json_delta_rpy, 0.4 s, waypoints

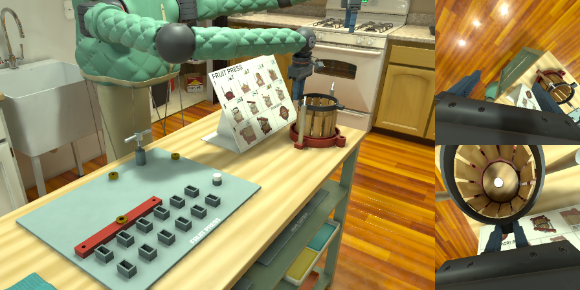R 786 133 151, 0 0 -100, -1 -100 0, 23. L 810 492 363, 0 0 -100, 51 -86 0, 110. Base. Camera 1396 -1097 615, -57 69 -45, 77 63 0

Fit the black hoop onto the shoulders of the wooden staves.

{"right": {"position": {"x": 0.2, "y": 0.1, "z": -9.2}, "rotation": {"roll": 0.0, "pitch": -0.3, "yaw": 0.0}, "grip": 0.01}, "left": {"position": {"x": 0.0, "y": -0.3, "z": 0.1}, "rotation": {"roll": 0.1, "pitch": 0.0, "yaw": 0.0}}}
